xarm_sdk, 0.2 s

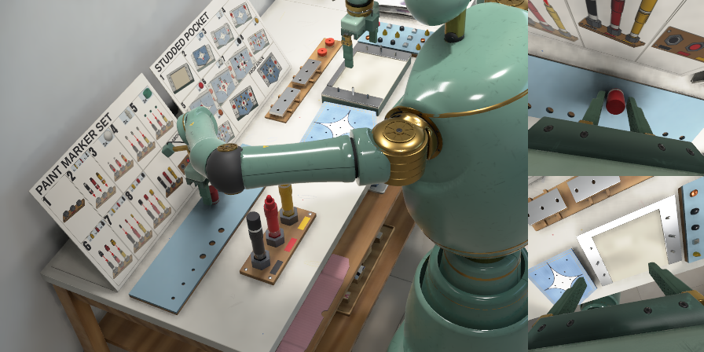R 466 -242 143, 0 0 -100, 0 -100 0, 110. L 567 283 36, 0 0 -100, 17 -99 -1, 39. Base. Camera -441 1212 1379, 48 -54 -69, -81 -58 -11
right.set_servo_cartesian([465.8, -242.1, 143.5, 179.8, 0.0, 0.1])
right.set_gripper_position(850)
left.set_servo_cartesian([566.9, 282.6, 35.7, -179.7, 0.1, 9.6])
left.set_gripper_position(300)
base.move(0.0, 0.0, 0.0)

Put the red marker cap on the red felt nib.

right.set_servo_cartesian([465.7, -242.2, 143.4, 179.9, 0.0, 0.1])
left.set_servo_cartesian([567.4, 282.6, 36.1, -179.7, 0.1, 9.6])
left.set_gripper_position(0)
base.move(0.1, 0.0, 0.0)
